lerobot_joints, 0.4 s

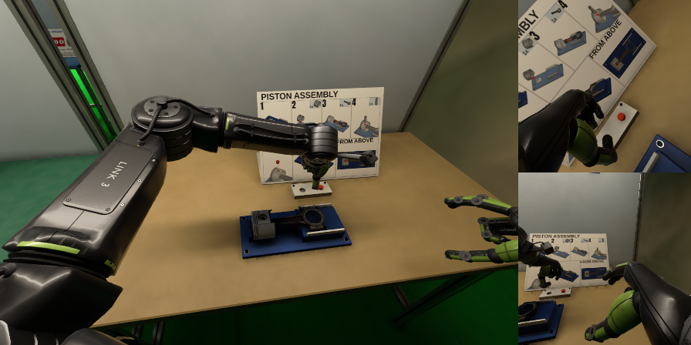R joints -10 55 23 132 74 -46 35, 429 -254 166, 35 66 -66, 91 -6 41, 86, tips 15 -4 125, 24 97 126, 6 97 126, -10 40 66, -21 39 59. L joints 99 14 -105 85 61 -68 81, 585 4 73, 2 0 -100, -100 -1 -2, 18, tips 17 -24 107, 17 -69 108, 6 -43 74, -10 -41 65, -22 -39 59. Torso joints 383. Base. Head 18 41. Camera 102 25 500, 71 24 -66, 32 -95 0
{"right_j1.pos": -9.6, "right_j2.pos": 55.0, "right_j3.pos": 22.6, "right_j4.pos": 132.2, "right_j5.pos": 74.5, "right_j6.pos": -46.1, "right_j7.pos": 35.3, "right_grip.pos": 89, "right_thumb_x.pos": 15.0, "right_thumb_y.pos": -3.6, "right_thumb_z.pos": 124.5, "right_index_x.pos": 23.8, "right_index_y.pos": 96.9, "right_index_z.pos": 125.5, "right_middle_x.pos": 6.3, "right_middle_y.pos": 97.3, "right_middle_z.pos": 125.8, "right_ring_x.pos": -9.7, "right_ring_y.pos": 40.1, "right_ring_z.pos": 65.7, "right_little_x.pos": -21.4, "right_little_y.pos": 39.4, "right_little_z.pos": 59.3, "left_j1.pos": 98.7, "left_j2.pos": 14.3, "left_j3.pos": -104.9, "left_j4.pos": 84.5, "left_j5.pos": 61.5, "left_j6.pos": -67.6, "left_j7.pos": 80.5, "left_grip.pos": 18, "left_thumb_x.pos": 16.5, "left_thumb_y.pos": -23.7, "left_thumb_z.pos": 106.8, "left_index_x.pos": 17.0, "left_index_y.pos": -69.1, "left_index_z.pos": 108.1, "left_middle_x.pos": 6.0, "left_middle_y.pos": -43.4, "left_middle_z.pos": 74.3, "left_ring_x.pos": -9.9, "left_ring_y.pos": -40.6, "left_ring_z.pos": 65.5, "left_little_x.pos": -21.6, "left_little_y.pos": -39.3, "left_little_z.pos": 59.3, "t1.pos": 383.4, "forward.pos": 0.0, "left.pos": 0.0, "turn_left.pos": 0.0, "pan.pos": 18.5, "tilt.pos": 41.2}

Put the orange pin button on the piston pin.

{"right_j1.pos": -9.1, "right_j2.pos": 55.5, "right_j3.pos": 22.9, "right_j4.pos": 132.4, "right_j5.pos": 74.7, "right_j6.pos": -46.5, "right_j7.pos": 36.0, "right_grip.pos": 89, "right_thumb_x.pos": 15.1, "right_thumb_y.pos": -3.3, "right_thumb_z.pos": 124.6, "right_index_x.pos": 23.8, "right_index_y.pos": 97.8, "right_index_z.pos": 125.5, "right_middle_x.pos": 6.2, "right_middle_y.pos": 97.5, "right_middle_z.pos": 125.8, "right_ring_x.pos": -9.7, "right_ring_y.pos": 40.1, "right_ring_z.pos": 65.5, "right_little_x.pos": -21.2, "right_little_y.pos": 39.5, "right_little_z.pos": 59.3, "left_j1.pos": 96.1, "left_j2.pos": 10.2, "left_j3.pos": -106.3, "left_j4.pos": 74.7, "left_j5.pos": 62.4, "left_j6.pos": -60.7, "left_j7.pos": 73.3, "left_grip.pos": 18, "left_thumb_x.pos": 16.5, "left_thumb_y.pos": -22.4, "left_thumb_z.pos": 105.9, "left_index_x.pos": 17.0, "left_index_y.pos": -67.7, "left_index_z.pos": 108.1, "left_middle_x.pos": 6.0, "left_middle_y.pos": -43.4, "left_middle_z.pos": 74.2, "left_ring_x.pos": -9.9, "left_ring_y.pos": -40.5, "left_ring_z.pos": 65.4, "left_little_x.pos": -21.3, "left_little_y.pos": -39.3, "left_little_z.pos": 59.4, "t1.pos": 378.7, "forward.pos": 0.0, "left.pos": 0.3, "turn_left.pos": 0.0, "pan.pos": 18.3, "tilt.pos": 41.1}
